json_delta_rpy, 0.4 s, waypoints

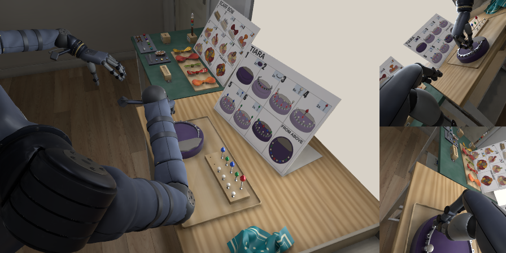R 543 87 77, 6 -2 -100, 79 61 3, 0, tips 14 44 124, 24 47 124, 5 49 124, -10 42 59, -21 41 54. L 546 365 146, 15 -31 -94, -41 84 -35, 96, tips 15 12 123, 21 -106 124, 4 -106 125, -13 -107 122, -28 -104 102. Base. Camera 7 -477 738, 59 47 -66, 63 -78 1

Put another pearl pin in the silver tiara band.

{"right": {"position": {"x": -0.8, "y": -3.1, "z": -9.0}, "rotation": {"roll": -0.4, "pitch": 0.6, "yaw": -0.1}, "thumb": {"thumb_x": 2.1, "thumb_y": 8.1, "thumb_z": -3.0}, "index": {"index_x": -0.6, "index_y": -0.9, "index_z": -0.6}, "middle": {"middle_x": 0.1, "middle_y": -2.7, "middle_z": -0.7}, "ring": {"ring_x": -0.2, "ring_y": 0.3, "ring_z": -0.2}, "little": {"little_x": 0.5, "little_y": -0.8, "little_z": 0.0}}, "left": {"position": {"x": 1.3, "y": 0.2, "z": -0.6}, "rotation": {"roll": 0.2, "pitch": 0.1, "yaw": 0.6}, "thumb": {"thumb_x": 0.0, "thumb_y": -0.1, "thumb_z": 0.0}}, "base": {"forward": 0.2, "left": 0.0, "turn_left": 0.1}}
